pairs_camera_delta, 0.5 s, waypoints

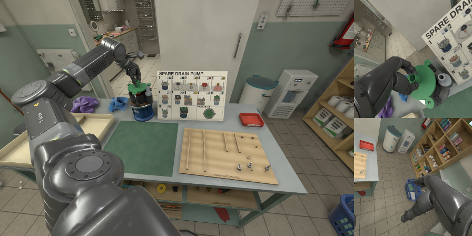R 502 119 27, 2 75 66, 71 -47 52, 96, tips 15 -12 123, 21 106 124, 4 106 125, -13 107 122, -28 104 102. L -228 -202 730, 1 75 67, -11 66 -74, 19, tips 15 -29 124, 24 -63 125, 7 -63 125, -10 -43 56, -22 -42 51. Base. Head 45 40. Camera 565, -2 -75 -66

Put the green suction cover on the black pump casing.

R: position x=+0 y=+0 z=+0 rotation rx=+0.0 ry=+0.0 rz=+0.0 | L: position x=+1 y=+3 z=+0 rotation rx=+0.4 ry=-1.0 rz=-0.3 grip=-15 thumb thumb_x=+2 thumb_y=-26 thumb_z=-10 index index_x=-2 index_y=+11 index_z=-4 middle middle_x=-1 middle_y=+15 middle_z=-7 ring ring_x=+0 ring_y=+0 ring_z=+0 little little_x=+0 little_y=+0 little_z=+0 | base forward=+0 left=+0 turn_left=+0.0
